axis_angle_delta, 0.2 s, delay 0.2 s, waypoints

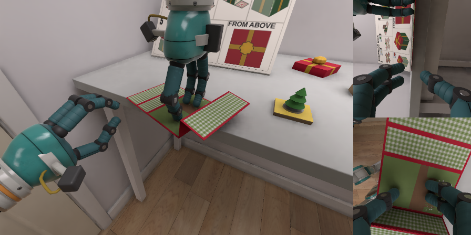R 422 28 17, 0 0 -100, 93 -38 0, 40, tips 0 -29 146, 12 28 146, -12 28 146. L 399 170 0, 93 -38 0, 0 0 -100, 24, tips 0 21 145, 12 -20 146, -12 -20 146. Base. Head 8 38. Camera 187 12 172, 78 11 -62, 14 -99 0

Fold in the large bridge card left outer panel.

right position: -0.6 0.1 -0.4; rotation: 0.14 0.60 -0.78 0.3; gripper: 4.2; thumb: 0.0 -0.3 0.0; index: 0.0 0.0 0.0; middle: 0.0 -0.2 0.0
left position: 0.0 0.0 0.0; rotation: 0.76 -0.65 -0.10 0.3; gripper: 2.4; thumb: 0.0 0.0 0.0; index: 0.0 0.0 0.0; middle: 0.0 0.0 0.0
base: 0.0 0.0 0.0
head: -0.1 -0.1
